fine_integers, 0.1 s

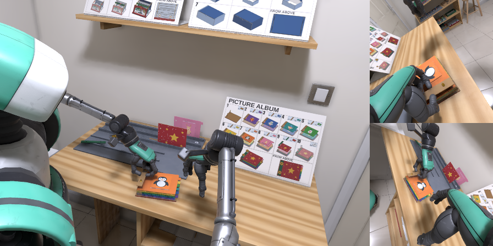R 481 19 168, -1 -2 -100, 6 100 -2, 86, tips 15 -4 124, 24 97 126, 6 97 125, -10 41 66, -21 39 60. L 394 241 45, -7 -9 -99, -82 58 1, 7, tips 18 -31 107, 18 -61 108, 6 -45 63, -10 -43 56, -22 -41 51. Base. Camera 147 -502 679, 42 78 -45, 89 -44 8
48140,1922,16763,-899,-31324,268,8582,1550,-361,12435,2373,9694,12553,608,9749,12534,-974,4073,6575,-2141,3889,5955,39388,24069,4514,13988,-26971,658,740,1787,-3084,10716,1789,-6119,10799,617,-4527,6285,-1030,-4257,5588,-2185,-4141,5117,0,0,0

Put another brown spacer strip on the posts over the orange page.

48141,1924,16763,-899,-31325,270,8550,1555,-354,12438,2370,9707,12551,604,9763,12534,-975,4076,6591,-2091,3920,5966,39412,24075,4477,13986,-26977,660,0,1705,-4077,10123,2008,-5144,10275,619,-4450,6251,-1037,-4310,5522,-2129,-4094,5156,-3,8,4
